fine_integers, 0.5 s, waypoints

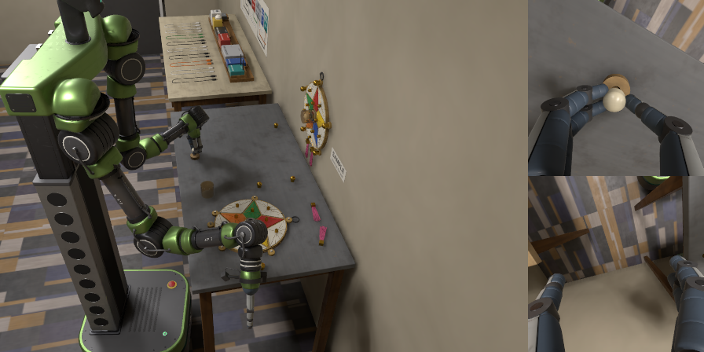R 520 -450 973, 0 0 -100, 0 100 0, 126, tips 0 -75 146, 12 74 147, -12 74 147. L 274 481 849, 0 0 -100, -52 86 0, 19, tips 0 18 145, 12 -18 146, -12 -18 146. Base. Camera 487 -1216 2110, 6 76 -64, 100 -4 4
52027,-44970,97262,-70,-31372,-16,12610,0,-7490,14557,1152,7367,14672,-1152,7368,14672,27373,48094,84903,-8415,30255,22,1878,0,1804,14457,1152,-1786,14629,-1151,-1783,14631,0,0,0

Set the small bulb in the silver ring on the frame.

52024,-44987,97252,-70,-31371,-33,12610,0,-7483,14560,1152,7360,14675,-1152,7360,14675,30255,43255,90271,-6253,30761,58,414,0,962,14177,1151,-1161,14404,-1152,-1162,14407,-1,0,-1
